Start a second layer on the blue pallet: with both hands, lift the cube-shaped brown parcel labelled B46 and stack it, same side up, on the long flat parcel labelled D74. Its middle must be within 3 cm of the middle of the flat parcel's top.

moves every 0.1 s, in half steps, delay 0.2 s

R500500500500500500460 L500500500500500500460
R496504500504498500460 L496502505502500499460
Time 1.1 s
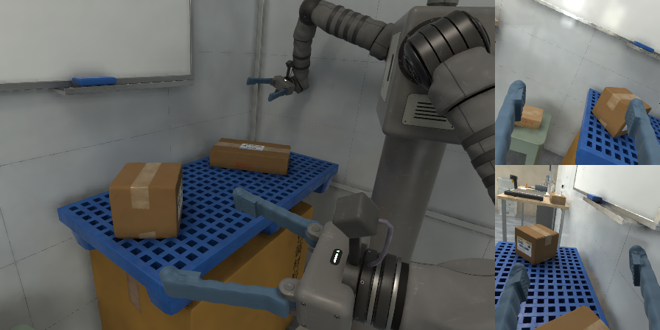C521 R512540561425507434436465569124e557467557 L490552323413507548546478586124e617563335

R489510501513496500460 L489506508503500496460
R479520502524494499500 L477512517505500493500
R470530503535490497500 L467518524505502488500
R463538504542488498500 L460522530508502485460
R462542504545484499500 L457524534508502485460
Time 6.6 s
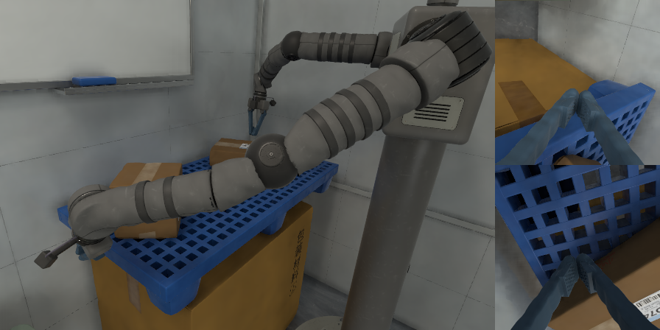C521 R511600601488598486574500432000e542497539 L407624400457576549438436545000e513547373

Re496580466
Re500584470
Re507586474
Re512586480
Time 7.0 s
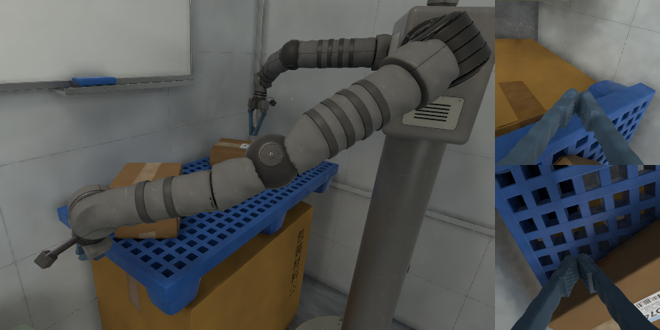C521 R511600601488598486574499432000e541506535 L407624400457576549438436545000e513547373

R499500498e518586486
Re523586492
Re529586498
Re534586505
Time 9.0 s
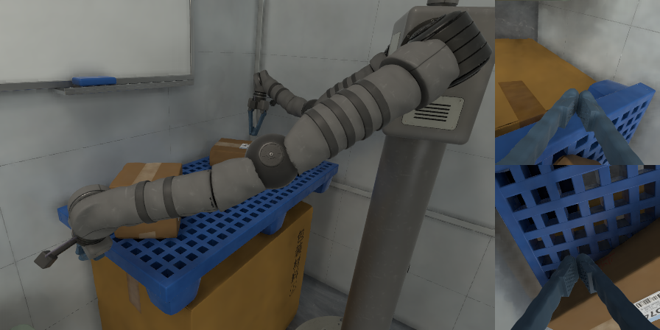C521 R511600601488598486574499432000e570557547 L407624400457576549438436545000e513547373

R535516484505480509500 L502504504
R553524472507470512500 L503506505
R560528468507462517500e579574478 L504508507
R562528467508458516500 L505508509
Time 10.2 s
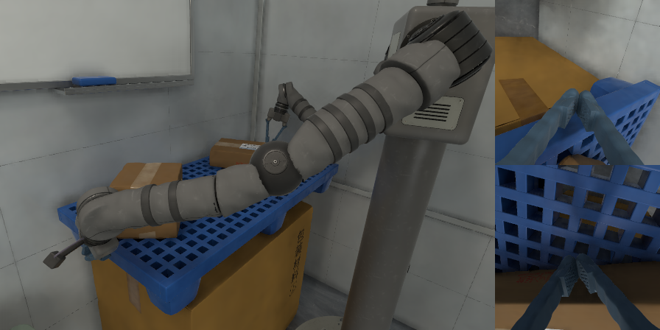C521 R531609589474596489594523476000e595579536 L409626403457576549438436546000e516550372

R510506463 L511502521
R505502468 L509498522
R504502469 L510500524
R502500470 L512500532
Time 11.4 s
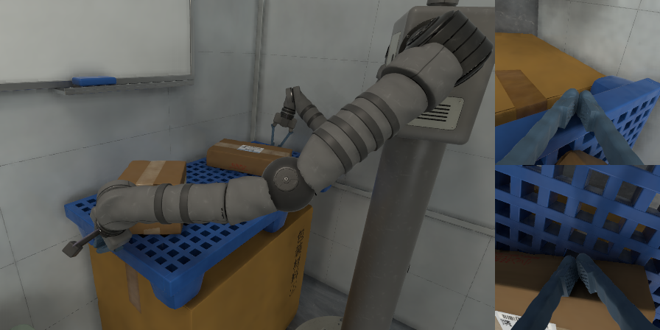C521 R535610573473596489595525482000e603585525 L412626411456576547438436546000e522557371

R499500480 L513500534
hold
L509500522
hold
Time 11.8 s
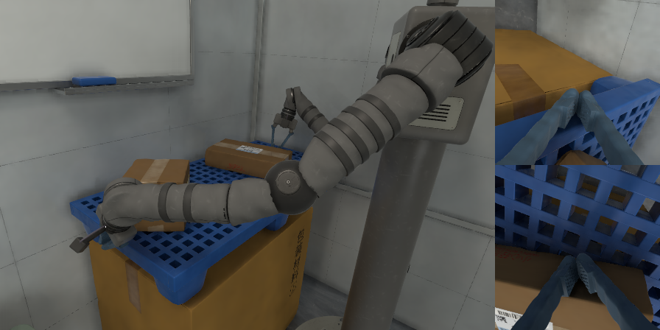C521 R535610569473596489595525482000e604585522 L413627415456576547438436546000e523558371

R500502500
hold
R500502500
L510500524
R499502498 L512500527
L513500529
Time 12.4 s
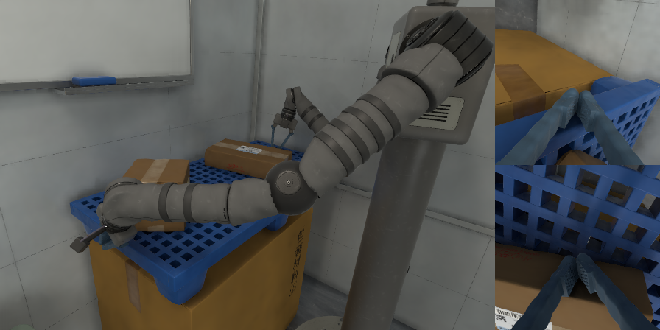C521 R535610568473596489595525482000e604585522 L414627415456576547438436546000e523558371

R498502496 L512500532
L514502531
L509500522
R499490503505502502500 L506486511505500493500
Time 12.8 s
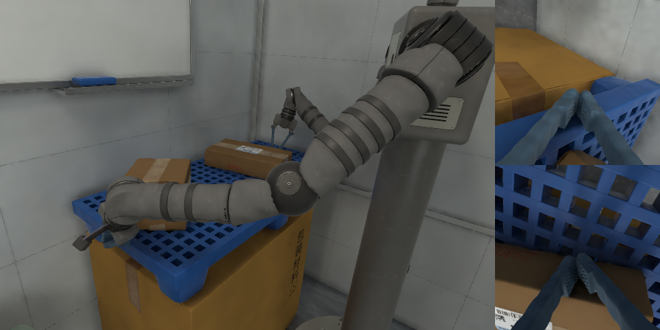C521 R535610568473596489595525482000e604585522 L414627416456576548438436546000e523559371

R500474513515504503500e505502497 L497464495506494486500
R497454520527506504500 L495434478507488476500
R492440523539504504500 L497406461509482470500
R478434514545502503500 L510396451509478466500
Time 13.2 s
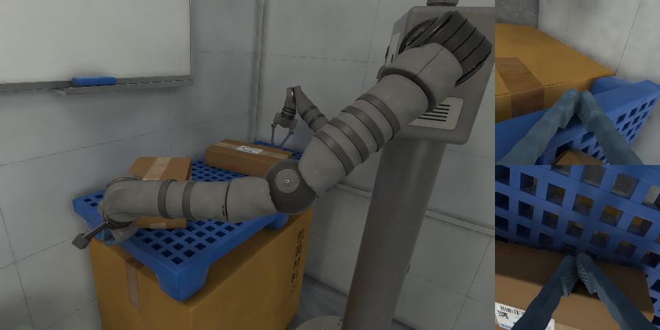C521 R535608569472596493595526482000e604586521 L414624417458577548435438544000e523558371

R465434503548498504500 L527396456507478467500
R453436493548494504500 L539400466505480468500
R446442483547488507500 L546410476505482470500
R439448476545484508500e490500451 L549418481506482472500e505474454
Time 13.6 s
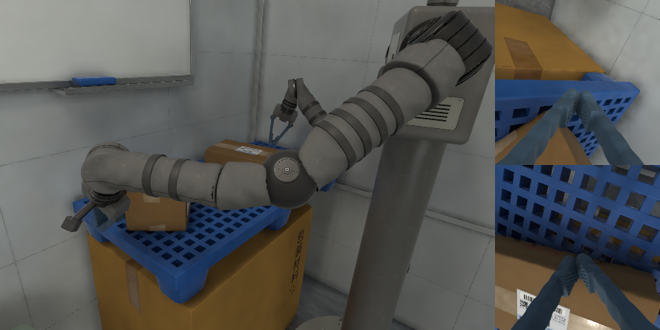C521 R531598571470594517594532489000e603586517 L416607409466582547420449532000e520551363

R437454470545480508500e499502455 L550430487505484475500e506480460
R436458464543476509500 L547440491504486478500e507482467
R435462462541474510500 L544448493502488478500
R436464461540472511540 L540454495501488481540
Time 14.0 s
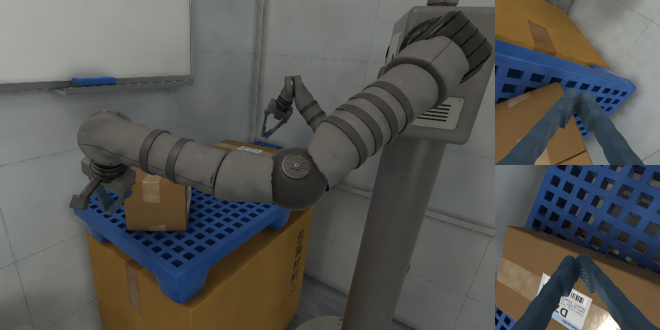C521 R521590567464586537593536506000e601586510 L424594406474585546411460522000e521547355

R436468461537470510540 L537460496501490484540
R439470462537470510540 L535466497501490486540
R441472461537470510540 L533472498501492486540
R441476461538470512540 L530476500501492486540
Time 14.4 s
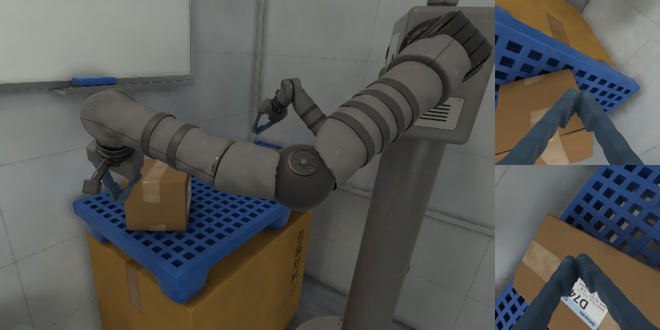C521 R511584561453574549588537529000e603586505 L430587405479587545406469516000e522544350

R443476460538468512540 L527480499501492488540
R442478458538468512522 L524482503501492488522
R444478458538468512500 L523484501499492489500
R444480458536470513500 L521486500499492489500
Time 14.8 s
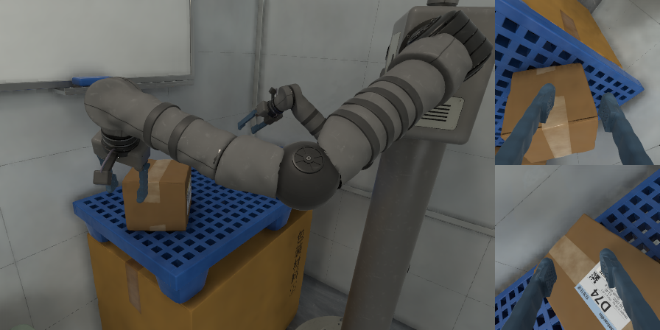C521 R501579555441560554580533551061e607587505 L435583405483588544403476511061e522542347

R444480458536470513500 L519488501500494491500
R445482457538470512500 L519490501500494491500
R445482457538470512500 L517490502500494491500
R448482457540470511500 L515492503500494491500
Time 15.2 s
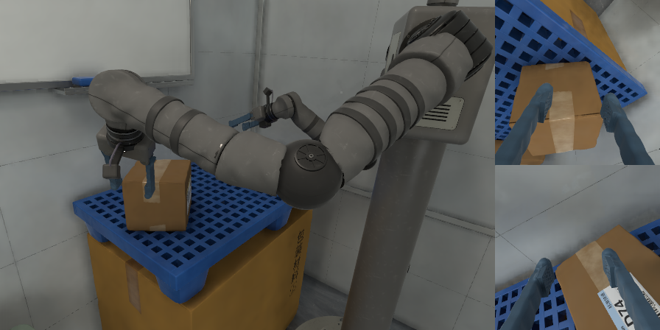C521 R492576548429545554568524569062e611588508 L439580405486589543402481506062e523541346

R448482457538470512500 L513494502500494491500
R447484456540472511500 L513496502500494491500
R447484456538472512500 L513498502501494493500
R448486453540472511500 L512498501501494493500
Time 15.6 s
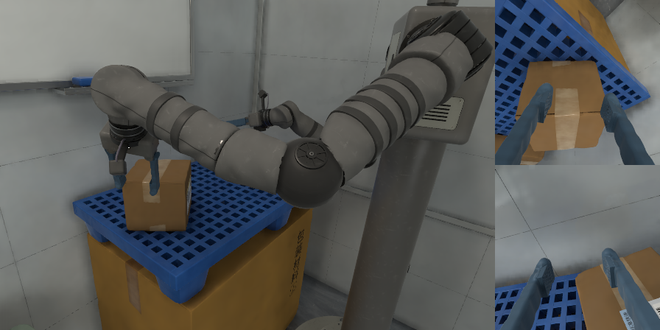C521 R483573541418528549554511583062e613588513 L441579406489590542401487503062e523540345

R449486455541472512500 L510500502501494493500
R448486453541474512500 L508500502499494494500
R448488453541474512500 L508502502499494494500
R450486452540474511500 L508504502499494494500
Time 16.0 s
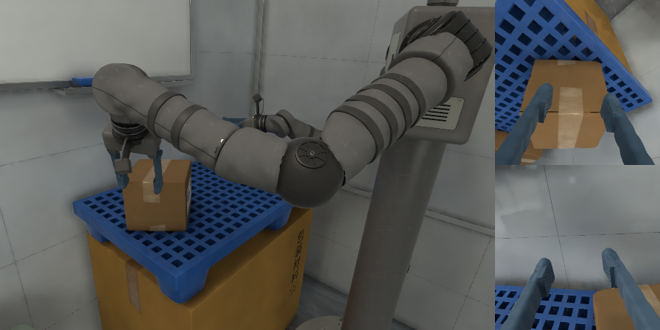C521 R474571534410513541541494591062e612588518 L443579406491590542400491499062e523540345

R450488452541474510500 L506504503499496494500
R449488450541476510500 L506506503499496494500
R448488448541476510500 L505506504501496493500
R450490448541476510500 L504506503501494493500
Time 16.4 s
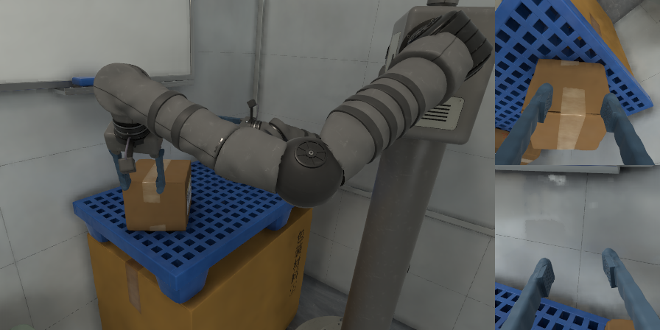C521 R466568526404499530529474592062e609586523 L444579406493591541400494496062e522540345

R450490448543476509500 L504506503499494494500
R449494446543478509500 L502508504499494494500
R448492444545478508500 L502508504499496494500
R448494441544478506500
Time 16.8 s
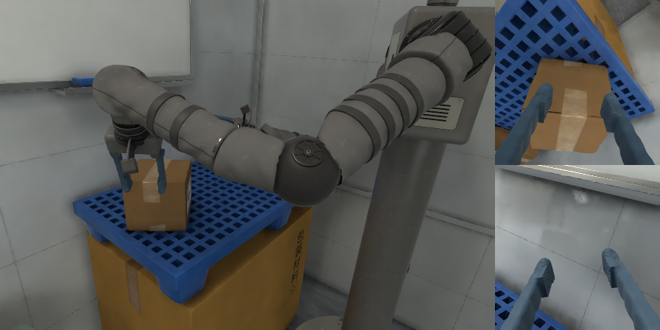C521 R457567517402488515519453586062e603585524 L445580407495591541400498493062e522540346

R448494441545478503500
R450498440544478502500
R450500440543478500500
R453502441543478495500e444466534
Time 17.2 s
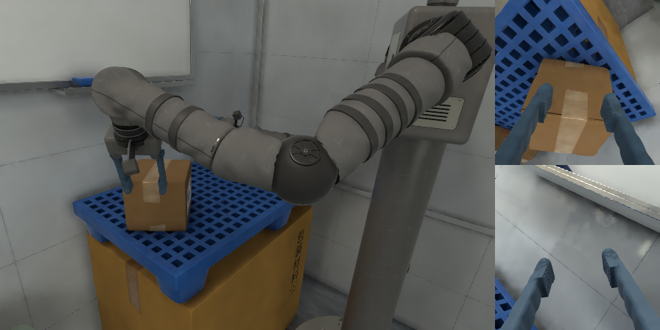C521 R449565508402482500512433574062e596582524 L445581407497591541400500492062e521540347

R455500440544478493500e439454551
R456500439542478489500
R459504440543478486500
R465510446540478481500
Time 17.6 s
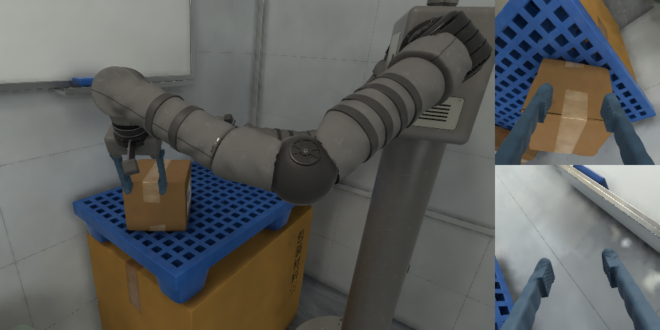C521 R441565498402486484502417556062e587577528 L445581407497591541400500492062e521540347

R472514451540478477500
R478516458538478473500
R485518463536478470500
R493520465533478469500e411322554
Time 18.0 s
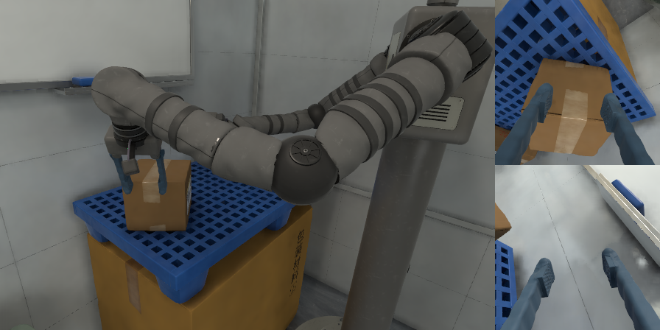C521 R435565487404500470489407536062e573561544 L445581407497591541400500492062e521540347

R500520470531476465500e416312533
R507520474529474464500e422308512
R513518477529474464500e428304488
R517518484525476466500e440322473
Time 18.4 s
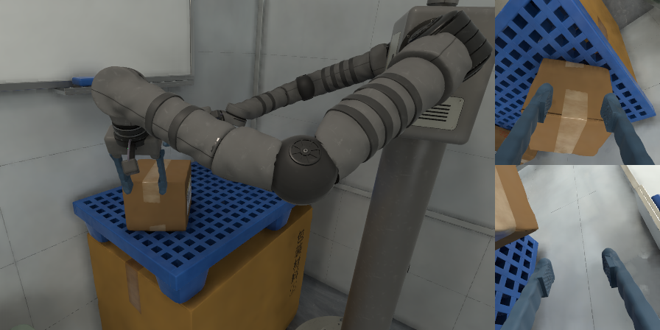C521 R434568481411522461470406516062e558535554 L445581407497591541400500492062e521540347

R518514491521480471500e457356466
R513512500514486479500e473402471
R509508500509492486500e485444481
hold
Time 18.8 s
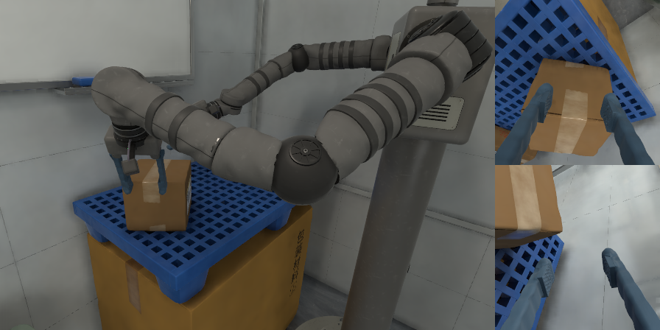C521 R436571478422541454454411499062e549508552 L445581407497591541400500492062e521540347

hold
hold
hold
hold
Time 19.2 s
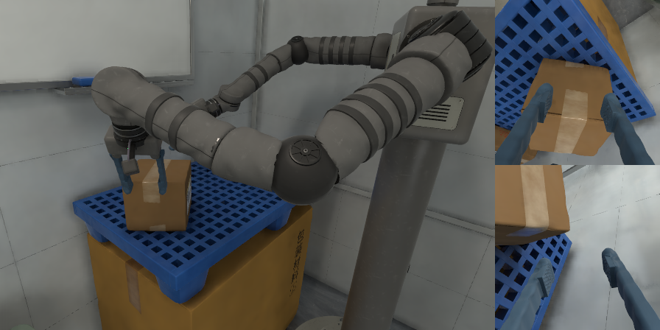C521 R437572478424546453450413496062e547501550 L445581407497591541400500492062e521540347

hold
R502518499501500493500 L500514500
R501540497502500483500 L500528500
R503564496503502471500 L501546502
R503576496505502463500 L500554504
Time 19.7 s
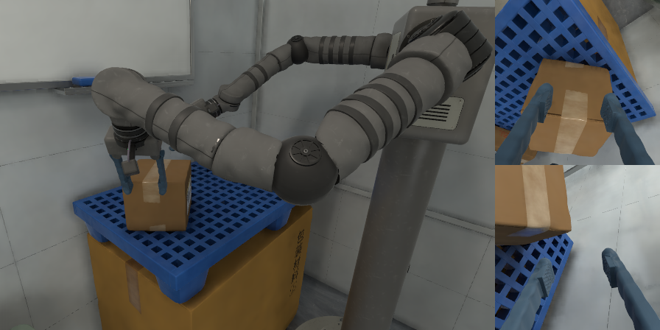C521 R437573478425547453449414496062e547500549 L445582407497591541400500492062e521540347

R505582497508504460500 L501556506e510530515
R504578495509504457500 L499554507
R505572493509506457500 L500550509
R506566490510506459500 L500546513
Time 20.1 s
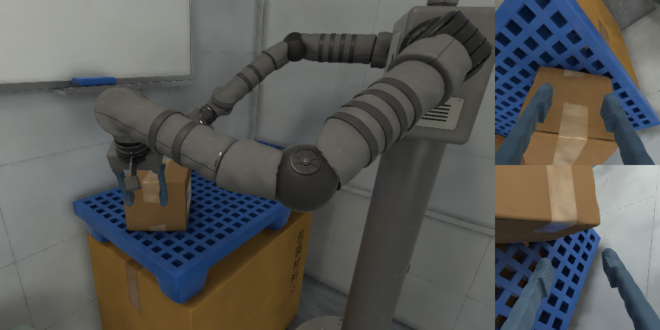C521 R438585478436562455433426494062e542498540 L445591408497591541400500492062e523543348

R505560484510506463500 L500542521
R506554477510506468500 L499540528
R505546463507504478500e492546438 L497532538
R505532454e496538454 L497524545
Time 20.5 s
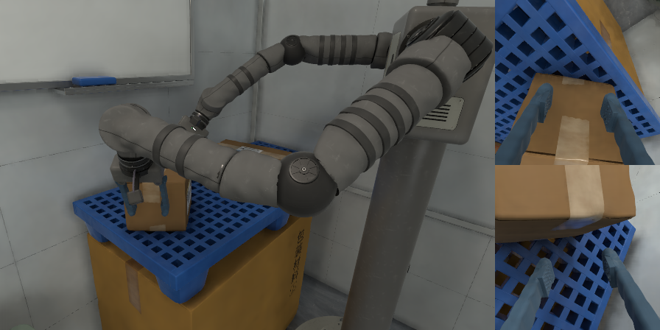C521 R439596476451577460418444493062e538501526 L445598410497591541400500492062e523547351

R504520464e500524475 L496512536
hold
hold
R501500497
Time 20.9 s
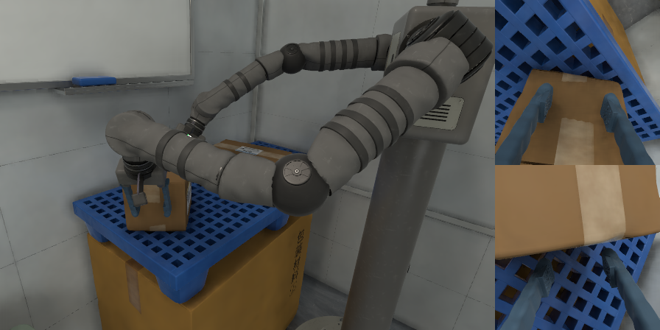C521 R439601470456581462414450493062e537508518 L444602417497591541400500492062e523550356

hold
hold
hold
Re504514512
Re506524520
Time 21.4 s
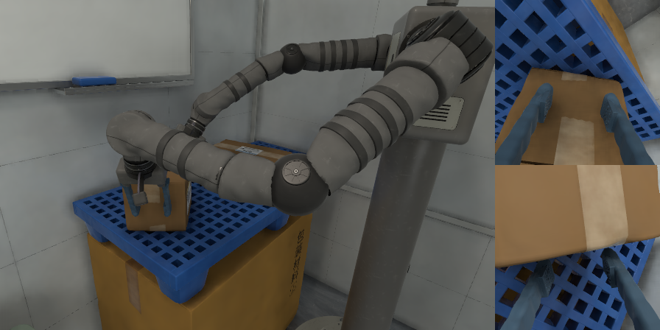C521 R439602469456581462414450493062e537508517 L444602417497591541400500492062e522550356

Re509532525
Re508534523
Re509536522
Re510540519
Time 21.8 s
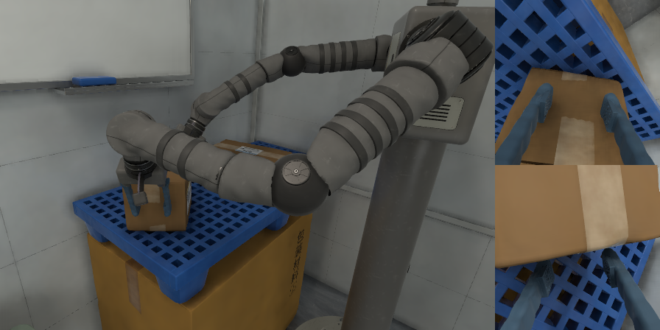C521 R440602469456581462414450493062e538510520 L444602417497591541400500492062e522550356

Re512542518
Re513548516
Re516556514
Re516556509
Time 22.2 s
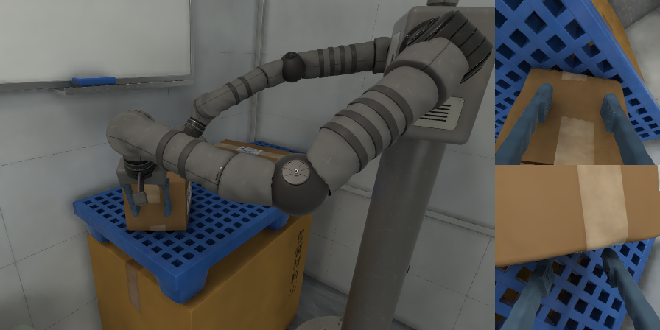C521 R440601469456581462414450493062e539516523 L444602417497591541400500492062e522550356

Re520568508
Re525584505
Re529590498
Re525574491
